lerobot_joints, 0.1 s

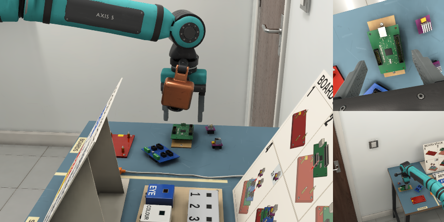R joints 2 13 89 0 78 107, 786 -28 59, 0 0 -100, 94 -33 0, 76. Camera 476 -1070 491, 23 90 -36, 97 -25 0
{"j1.pos": 2.1, "j2.pos": 13.0, "j3.pos": 89.3, "j4.pos": -0.2, "j5.pos": 77.6, "j6.pos": 107.1, "grip.pos": 69}

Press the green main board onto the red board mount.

{"j1.pos": 2.1, "j2.pos": 13.2, "j3.pos": 90.9, "j4.pos": -0.2, "j5.pos": 75.9, "j6.pos": 107.2, "grip.pos": 69}
